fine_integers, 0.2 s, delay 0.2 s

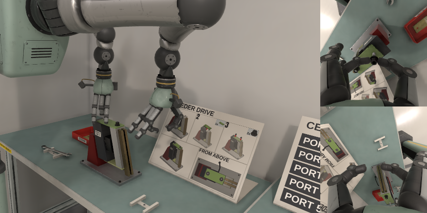R 332 -349 263, 0 0 -100, -96 26 0, 30, tips 0 -25 129, 23 99 132, 0 23 131, -23 102 129. L 342 -14 232, 0 0 -100, 71 71 0, 14, tips 0 18 129, 23 -77 145, 0 -14 131, -23 -78 145. Base. Camera -307 -938 598, 70 66 -28, 70 -71 6
33191,-34909,26293,19049,-24920,-5,3022,0,-2509,12896,2303,9937,13204,0,2283,13084,-2303,10244,12937,34204,-1393,23213,-12050,-28997,63,1428,0,1787,12894,2303,-7711,14510,0,-1411,13091,-2303,-7830,14469,0,0,0

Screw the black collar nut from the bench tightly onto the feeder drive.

33185,-34913,26293,19050,-24921,-7,3017,0,-2513,12904,2303,10304,12845,0,2296,13078,-2303,10251,12960,34184,-1365,22551,-12045,-28997,63,18,0,999,12472,2303,-7721,14502,0,-311,12492,-2303,-7795,14484,-5,2,0
